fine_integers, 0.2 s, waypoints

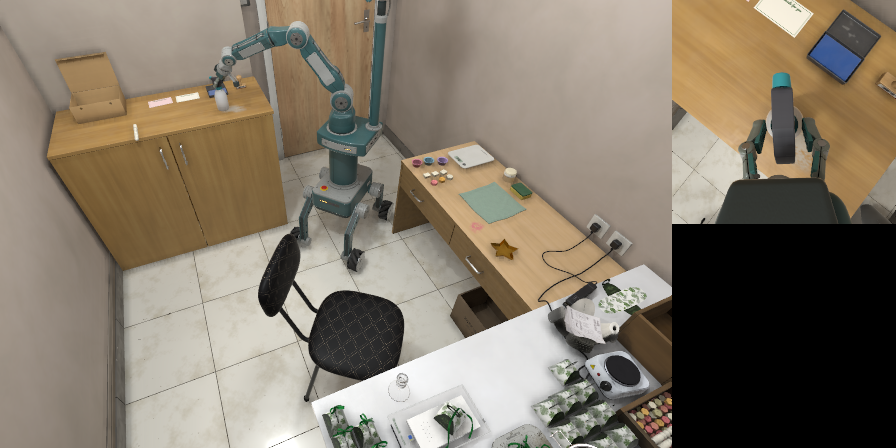R 233 -620 324, -2 -58 -82, -100 1 1, 40. Base. Camera 1669 817 1249, -62 -32 -72, -46 89 -1
23306,-62029,32403,18584,-18722,5781,3960,0,0,0

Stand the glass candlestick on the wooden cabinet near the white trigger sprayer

23362,-60414,34046,18584,-18722,5786,3959,5,-12,0
